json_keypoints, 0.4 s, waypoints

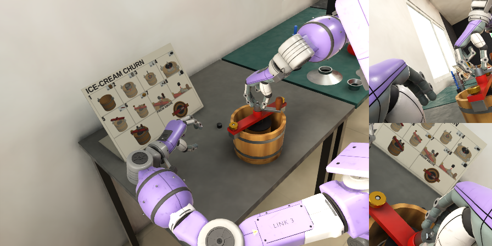R 510 38 971, 0 0 -100, 99 13 0, 18, tips 15 30 124, 24 63 125, 6 63 125, -10 42 56. L 571 253 943, 4 -74 -67, -36 61 -71, 44, tips 15 -18 124, 23 -76 125, 7 -76 125, -10 -40 66. Base. Camera -19 678 1557, 66 -44 -61, -64 -76 -14
{"right": {"points": [509.7, 38.4, 1090.6, 491.1, 35.8, 970.5, 528.7, 40.6, 970.6], "thumb": [15.4, 29.9, 123.8], "index": [24.1, 63.0, 124.6], "middle": [5.9, 62.7, 125.0], "ring": [-10.0, 42.2, 55.9]}, "left": {"points": [566.2, 342.9, 1022.7, 559.4, 273.0, 920.4, 582.0, 234.0, 965.3], "thumb": [15.1, -17.7, 124.0], "index": [23.3, -76.1, 125.4], "middle": [6.7, -76.5, 124.9], "ring": [-9.9, -40.4, 65.9]}, "base": [0.0, 0.0, 0.000]}

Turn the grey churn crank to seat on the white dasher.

{"right": {"points": [509.5, 37.9, 1090.6, 499.3, 33.0, 970.6, 520.6, 42.1, 970.6], "thumb": [15.4, 48.9, 117.8], "index": [22.1, 55.0, 122.6], "middle": [5.4, 51.0, 120.1], "ring": [-10.0, 43.2, 55.9]}, "left": {"points": [566.4, 343.1, 1022.5, 559.6, 273.2, 920.1, 582.3, 234.2, 965.0], "thumb": [15.6, -17.5, 124.0], "index": [23.2, -76.5, 125.3], "middle": [6.7, -76.7, 124.9], "ring": [-9.9, -40.5, 65.4]}, "base": [-0.1, 0.1, 0.000]}
